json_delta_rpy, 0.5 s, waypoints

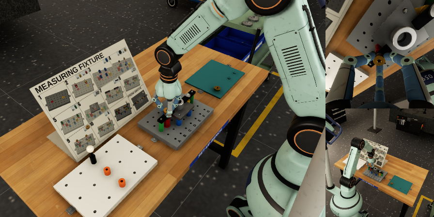R 430 45 945, 0 0 -100, -96 -28 0, 22, tips 0 -20 146, 16 9 146, -17 9 146. Base. Camera 4 610 1619, 45 -57 -69, -78 -63 1

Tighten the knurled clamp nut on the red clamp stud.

{"arm": {"position": {"x": -0.8, "y": 0.3, "z": 0.1}, "rotation": {"roll": -0.2, "pitch": 0.4, "yaw": 30.8}, "grip": 0.21, "thumb": {"thumb_x": 0.0, "thumb_y": -4.6, "thumb_z": 0.4}, "index": {"index_x": 4.1, "index_y": 2.8, "index_z": 0.4}, "middle": {"middle_x": -4.2, "middle_y": 2.2, "middle_z": 0.3}}, "base": {"forward": 0.0, "left": -0.2, "turn_left": 0.0}}
